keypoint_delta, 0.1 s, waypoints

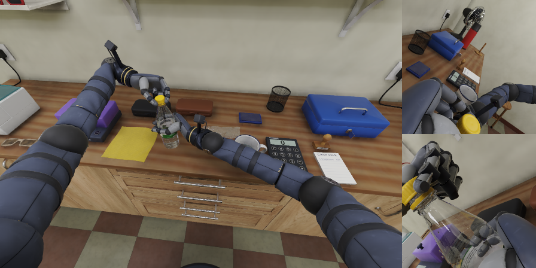R -163 428 453, -99 15 -5, -7 -8 99, 11, tips 20 23 122, 20 54 122, 5 44 123, -12 50 119, -27 62 109. L -125 317 446, 42 30 -86, -90 0 -44, 11, tips 16 -28 124, 16 -63 125, 6 -45 63, -10 -43 56, -22 -41 51. Camera 1367, 0 72 69, 100 0 0

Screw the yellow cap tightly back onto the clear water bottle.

R501499499499500511501501489t504539486i500482492m500490494r500500500l501500500 L500500501495502497505502502t500505500i501496500m500501501r500501500l500500500
